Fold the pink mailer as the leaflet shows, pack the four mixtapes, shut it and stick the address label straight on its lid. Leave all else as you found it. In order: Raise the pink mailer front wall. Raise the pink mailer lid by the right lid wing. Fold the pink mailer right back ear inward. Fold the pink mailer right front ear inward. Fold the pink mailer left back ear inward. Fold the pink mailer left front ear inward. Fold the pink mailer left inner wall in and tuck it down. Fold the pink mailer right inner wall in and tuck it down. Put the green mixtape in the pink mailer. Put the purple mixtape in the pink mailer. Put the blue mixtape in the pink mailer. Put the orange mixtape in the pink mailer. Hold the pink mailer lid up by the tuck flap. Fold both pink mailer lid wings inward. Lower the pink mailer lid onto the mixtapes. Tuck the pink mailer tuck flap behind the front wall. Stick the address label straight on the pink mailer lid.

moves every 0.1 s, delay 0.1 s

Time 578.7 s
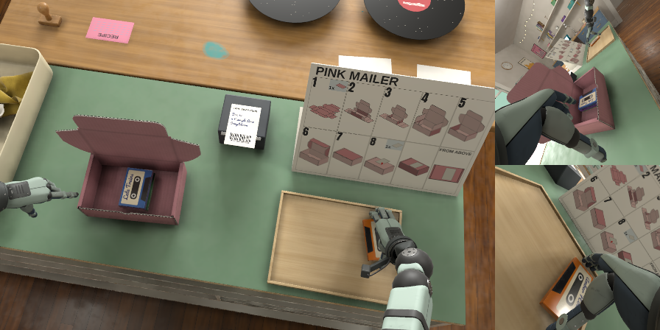C567 R582770314500600499497501600080t513476596i518602596m503603597r490603594e557689233 L399739326516598507410518461061t513511603i513411604m505463562r492467556e337672255

hold
R499499499t500501501i500499501m500498501r500499501
Rt500505503i500495503m500495503r500496503
Ri500495503r500495503
Ri500495503m500495503r500495503
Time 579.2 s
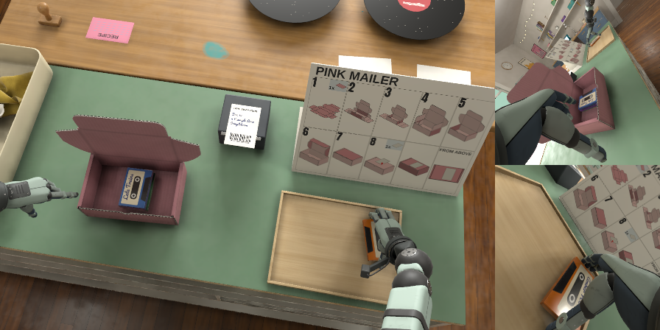C567 R582771314500600499497501600080t513480598i517599598m503600599r490600596e557689233 L399739326516598507410518461061t513511603i513411604m505463562r492467556e337672255

Ri500496503m500495503r500495503
Rt500501501m500495503r500496503
Rt500502501i500496503m500495503r500496503
Rt500502501i500494503m500494503r500496503
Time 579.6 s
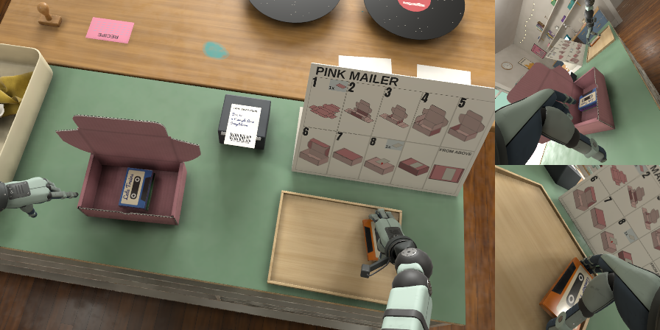C567 R582770314500600500497500600080t513482599i517595601m503597602r490595600e557689233 L399739326516598508410518461061t513511603i513411604m505463562r492467556e337672255

Rt500503502i500498501m500493503r500495503
Rt500498499m500493503r500494502
Rm500493503r500498501
Rm500492502r500499500
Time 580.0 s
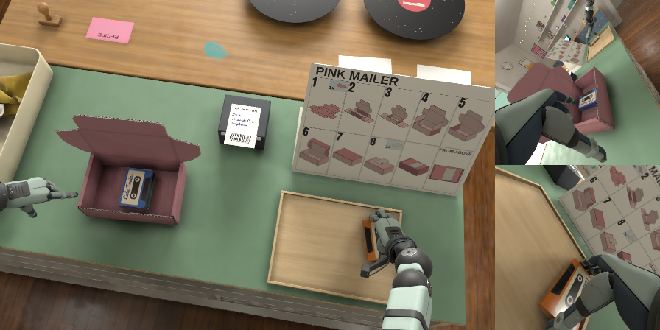C567 R582770314500600501497499600080t513480598i517594602m503595604r490591602e557689232 L399739326516598507410518461061t513511603i513411604m505463562r492467556e337672255

Rm500492502
R499501497
R499497497
R500491496
